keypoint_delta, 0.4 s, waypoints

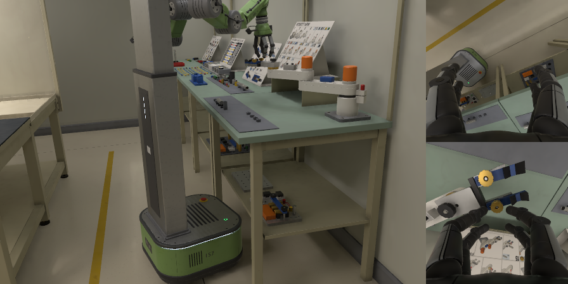R 250 166 1923, 8 100 3, -43 0 90, 31, tips 18 -24 147, 18 24 147, -18 23 147, -18 -23 146. L -391 204 2209, 0 100 0, 27 0 96, 126, tips 18 74 147, 18 -74 147, -18 -74 147, -18 74 147. Base. Camera 1196, -1 30 95, 100 4 0

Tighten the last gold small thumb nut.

R495500502518500550453500477t500499500i500501500m500500500r500500500 L500500500500500500500500500 B500500500
